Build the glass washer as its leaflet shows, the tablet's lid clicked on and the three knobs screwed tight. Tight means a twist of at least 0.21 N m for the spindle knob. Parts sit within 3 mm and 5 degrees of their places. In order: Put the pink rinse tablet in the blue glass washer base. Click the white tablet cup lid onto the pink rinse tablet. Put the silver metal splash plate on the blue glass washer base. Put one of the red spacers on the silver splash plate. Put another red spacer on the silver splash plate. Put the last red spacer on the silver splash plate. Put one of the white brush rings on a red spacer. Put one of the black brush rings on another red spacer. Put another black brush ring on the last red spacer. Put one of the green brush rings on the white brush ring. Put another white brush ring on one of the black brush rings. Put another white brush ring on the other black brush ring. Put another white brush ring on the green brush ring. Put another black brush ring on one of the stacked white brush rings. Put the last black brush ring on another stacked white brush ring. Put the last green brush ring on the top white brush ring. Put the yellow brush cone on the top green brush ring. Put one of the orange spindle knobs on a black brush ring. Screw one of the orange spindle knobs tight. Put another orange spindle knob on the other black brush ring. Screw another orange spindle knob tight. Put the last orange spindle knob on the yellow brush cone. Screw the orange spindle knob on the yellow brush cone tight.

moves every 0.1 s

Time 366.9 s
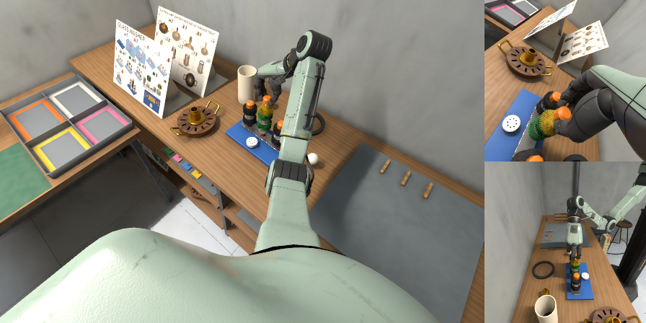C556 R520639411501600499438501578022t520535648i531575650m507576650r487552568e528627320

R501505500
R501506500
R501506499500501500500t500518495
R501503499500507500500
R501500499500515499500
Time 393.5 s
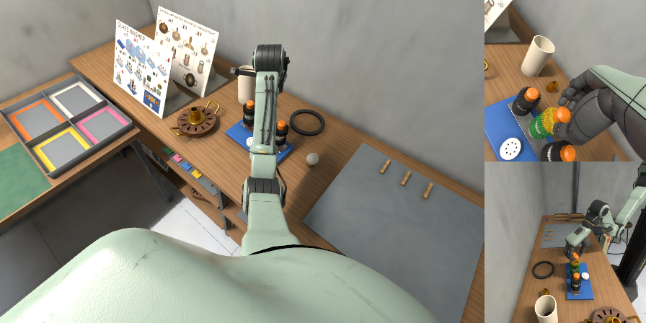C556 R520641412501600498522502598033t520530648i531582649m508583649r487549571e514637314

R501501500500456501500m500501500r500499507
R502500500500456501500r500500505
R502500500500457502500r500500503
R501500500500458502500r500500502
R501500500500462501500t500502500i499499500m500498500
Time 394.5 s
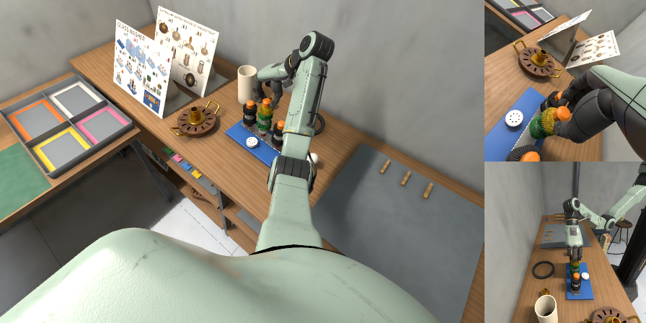C556 R521641411502600499427502568027t519533649i530580650m508579649r487548579e528626321

R499500500500538500500t503529490i498487496m500488495r500500496
R499500500500542500500t504527491
R499499500500543499500t504525492r500500497
R499499500500544499500t504523493r500500497
R499499500500545499500t503521493i499489497m499491497r500500497
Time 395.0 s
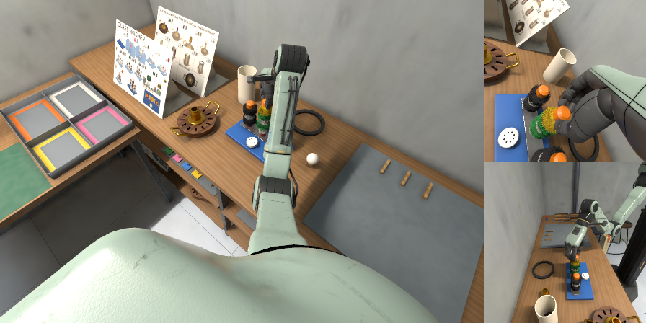C556 R521641412500600498500502600023t519536648i530578649m508578649r487548574e518636314

R499499500500545499500t503518495i499491498m499492498r500501497
R499499501500545499500t503516496i499492498m500493498r500501497
R500499501500545499500t503514496m500494498r500501497
R500500501500545499500t502513496i499494498m500495498r500501497
R499500501500544499500t502510498i499495499m500497499
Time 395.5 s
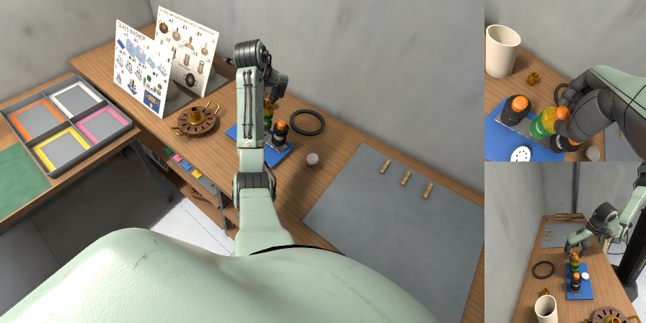C556 R521641412498600499576503565023t520535648i531578649m508577649r487550569e505633318

R500499501499534499500t500504500i500498500m500499500r500500501
R500499501499522499500t500500501i500501500m501500500
R500499500500512499500t501500500m500501500
R500499500500504499500t501500499i500501500
Rt501500499i500501500m500501500
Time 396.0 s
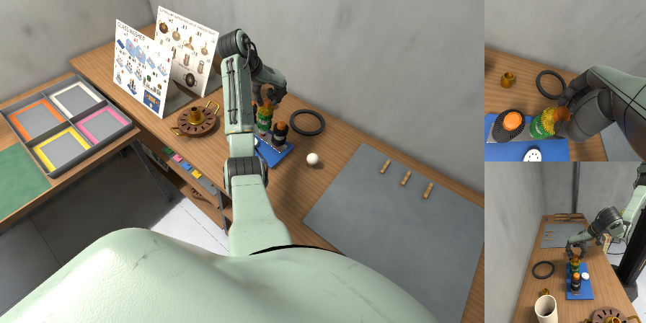C556 R521641412498600499595502531027t519533649i531580649m508579649r487550570e501626323

Rt501498499i500503500m500502499
Rt500497500i500503500m500503500
R500500500500499500500
R501501500500490500500t500497500r500499503
R502501500500478500500t500498500m500501500r500499506
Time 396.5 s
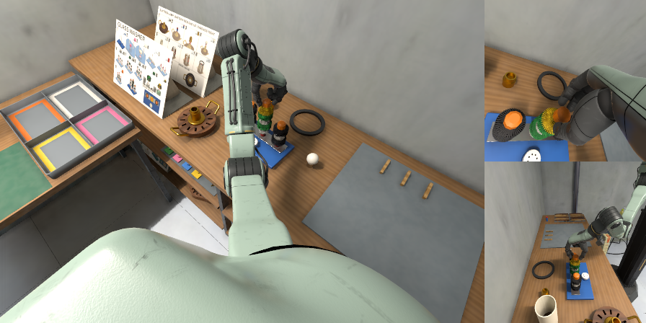C556 R521641412499600499594502534033t519530648i531583649m508582649r487550570e501627322

R501501500500468500500m500501500r500499507
R501500500500461500500r500500506
R501500499500457500500
R501500499500456501500m500501500
R500499500500455501500r500500501
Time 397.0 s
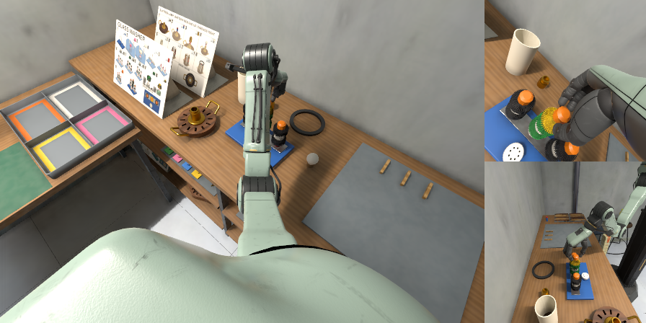C556 R521641412501600498550502586035t519529648i531583650m508583649r487549579e511636315

R500499499501455501500
R501500499501455501500
R501500500500456501500
R501499500500457502500
R502500500499458502500m500499500
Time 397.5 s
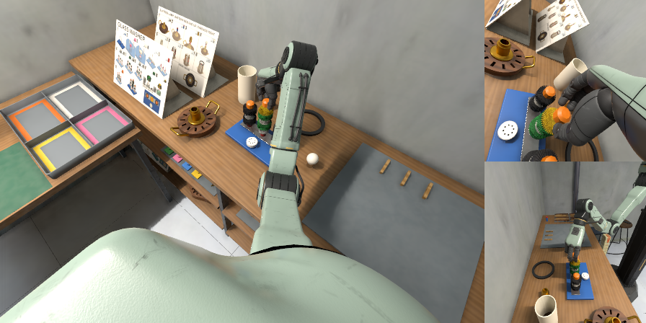C556 R520641412502600499459502591035t519529648i531583650m508584649r487549580e524632317

R502500500500463501500t500504500i500496500m500496500
R501499500500472501500
R500499500500495501500m500496500
R500499500500519501500t500503500i500498500
R499500499500534501500t501506499i499497499m500497499r500500499
